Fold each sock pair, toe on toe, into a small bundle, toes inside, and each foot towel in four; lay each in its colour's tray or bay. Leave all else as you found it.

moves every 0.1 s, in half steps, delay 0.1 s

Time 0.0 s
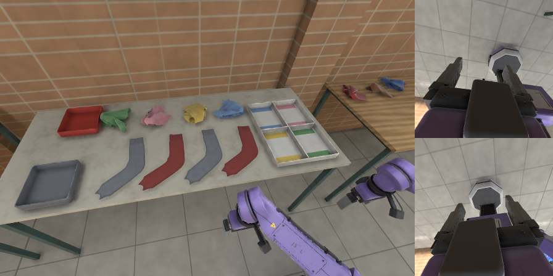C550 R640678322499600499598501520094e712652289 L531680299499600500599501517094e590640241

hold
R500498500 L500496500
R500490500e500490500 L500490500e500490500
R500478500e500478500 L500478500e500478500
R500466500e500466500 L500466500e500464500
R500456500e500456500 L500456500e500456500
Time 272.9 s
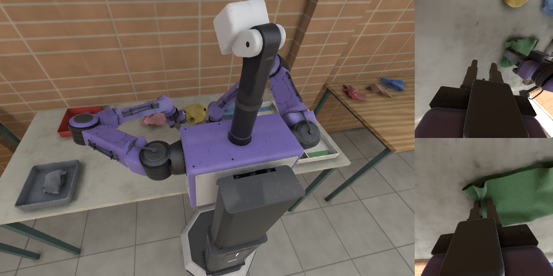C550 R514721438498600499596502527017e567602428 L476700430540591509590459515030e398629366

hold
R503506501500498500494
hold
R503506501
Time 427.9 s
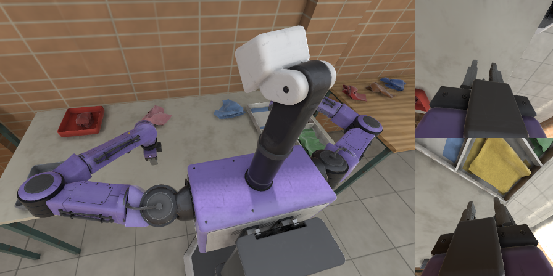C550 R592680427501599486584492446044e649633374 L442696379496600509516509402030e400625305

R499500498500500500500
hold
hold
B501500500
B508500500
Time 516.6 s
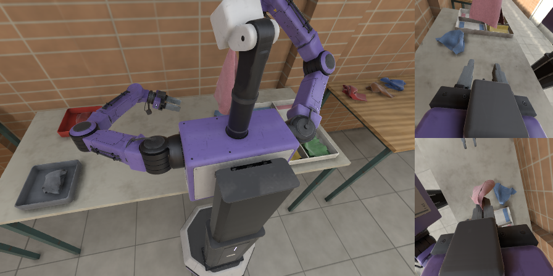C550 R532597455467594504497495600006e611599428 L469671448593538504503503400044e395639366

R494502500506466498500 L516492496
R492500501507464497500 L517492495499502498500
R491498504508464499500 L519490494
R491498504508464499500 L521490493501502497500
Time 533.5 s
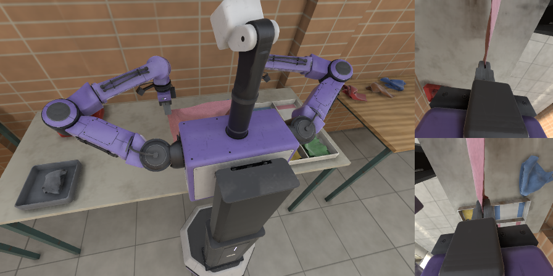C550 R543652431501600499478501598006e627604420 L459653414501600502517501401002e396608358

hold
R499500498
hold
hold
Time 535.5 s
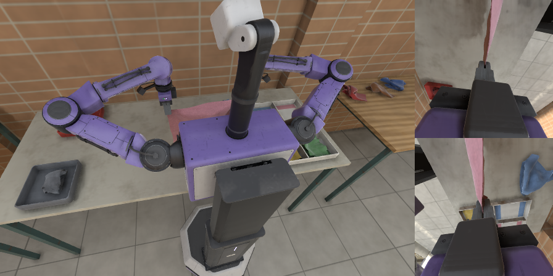C550 R543652431501600499479501598006e627604420 L459653414500600502517502401002e396607358

hold
hold
hold
hold
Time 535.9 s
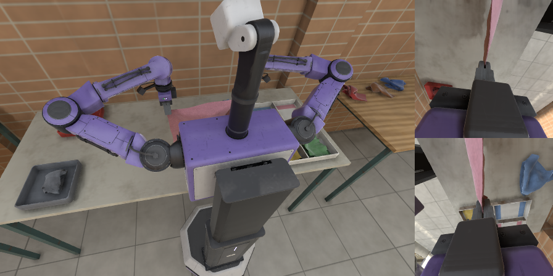C550 R543652431501600499479501598006e627604420 L459653414500600502517502401002e396607358

hold
hold
hold
R502512499 L499502498
R502524499 L497504497
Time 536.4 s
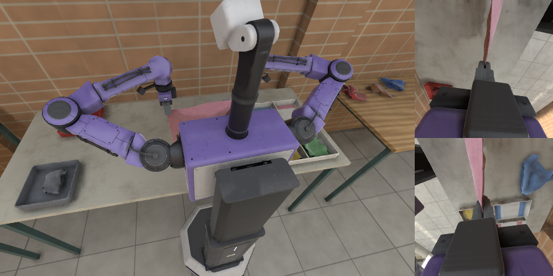C550 R543652431501600499479501598006e627604420 L459653414500600502517502401002e396607358

R504534498 L496506495
R506536500 L496506495
R506536500 L497508497
R504534498 L497508499
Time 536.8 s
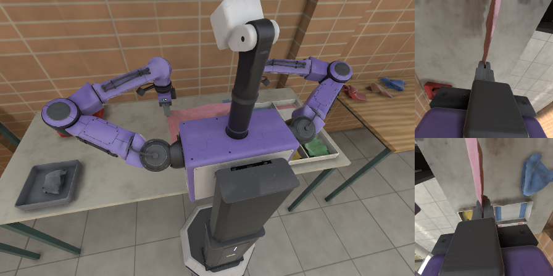C550 R544658431501600499479502598006e628607420 L458654413500600502517502401002e396608357

R502530499e502516506 L500510500
R501522502e500516506 L500510500
R500518506 L499510503
R500514506 L497510508
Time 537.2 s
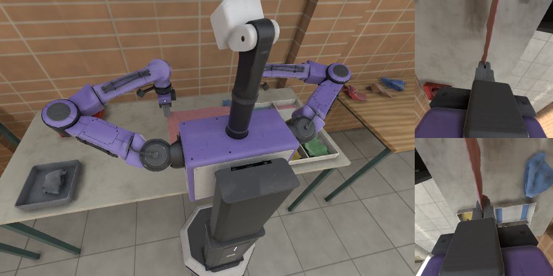C550 R544663431501600499479502598006e628609421 L458655413500600501517501401002e395609358

R499514509 L496510510
R497512510 L496512512
R496512512 L497514514
R497512514 L496514517
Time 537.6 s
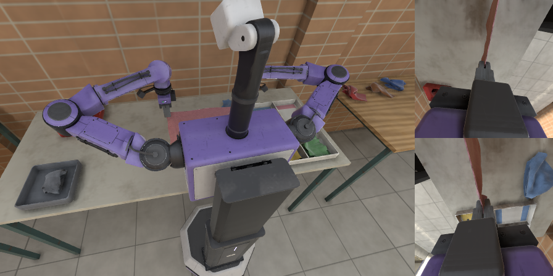C550 R544665432501600499479502598006e628610422 L458657415500600501517501401002e395609358

R497514519 L497514519
R497516523 L496514521
R495516530 L494514528
R493516535 L492514533
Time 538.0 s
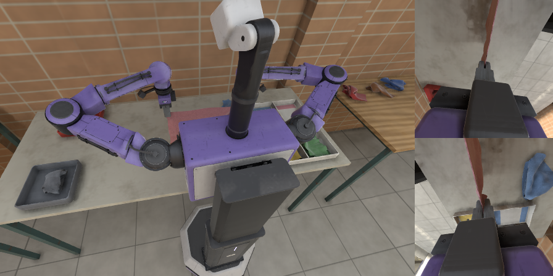C550 R543667435501600499479502598006e627611423 L457660418500600501517501401002e396610360

R493514540 L492514538
R491514542 L491514541
R493514540e486516514 L491516542
R492516538 L493518542e507512527
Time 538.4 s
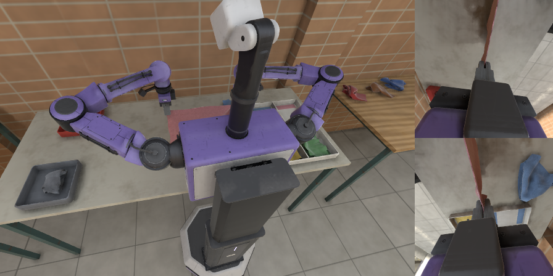C550 R542670442501600498479502598006e625612425 L456662424500600501517501401002e397610364

R492520538 L491520542
R491522541 L491520542
R491524542 L491522542
R493524542 L493526542
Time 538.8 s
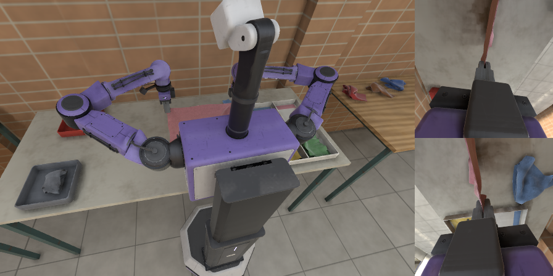C550 R540673449501600498479502598006e622615428 L455666432500600501517501401002e398612369

R493528542 L493528540
R493530540 L492530538
R491534541 L491532536
R490538539 L493536535
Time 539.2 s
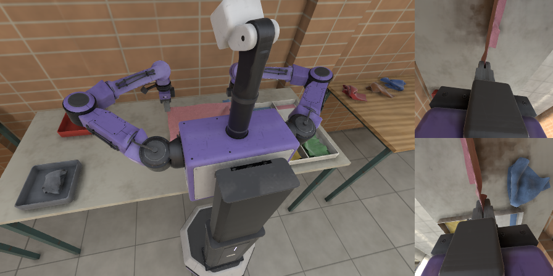C550 R539678456501600498479502598006e619617430 L453670439500600501517501401002e400613373

R490540539 L491538536
R492540538e482528514 L492540538
R494536539 L490538539
R494536539 L493538540e510526524
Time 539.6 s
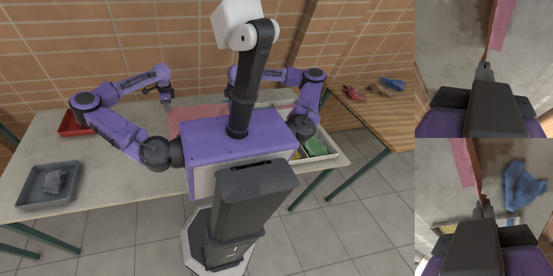C550 R537685463501600498479502598006e615620433 L452677445500600501517501401002e402615377

R494536537 L493538540
R495536535 L494540537
R494536533 L493538535
R494536533 L494536533
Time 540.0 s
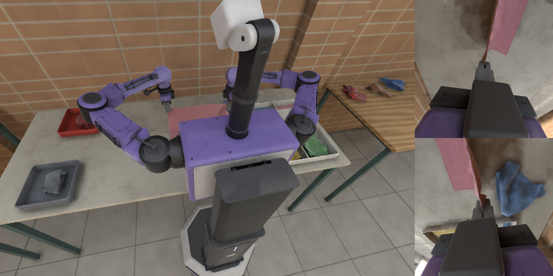C550 R536691470501600498479502598006e612624435 L450684452500600501517501401002e404619382

R494538533 L494534533
R494538533 L494534533
R496538532 L492534533
R496534532 L491534532
